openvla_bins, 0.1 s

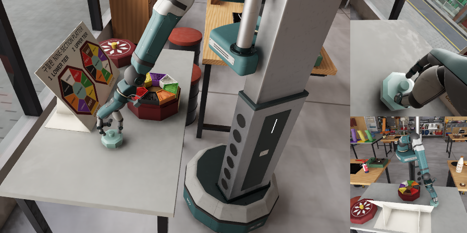R -239 57 1037, 3 84 54, -97 15 -19, 25, tips 15 19 125, 15 74 125, 6 43 75. Base. Camera 793, 3 -75 -67

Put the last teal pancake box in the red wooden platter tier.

128 128 128 128 128 128 67 128 128 128 128 128 128 128 128 128 128 128 128
